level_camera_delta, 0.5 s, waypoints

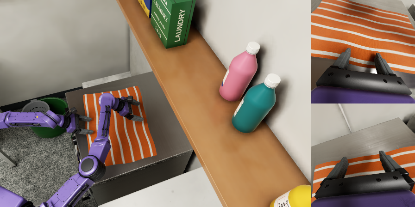R -11 1149 755, 75 64 16, 21 0 -98, 94. L -276 1215 693, 77 61 21, 26 0 -97, 72. Camera 1235, 6 82 58, 100 -7 0

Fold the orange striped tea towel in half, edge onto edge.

R506499505501497497500 L501506501500500501501
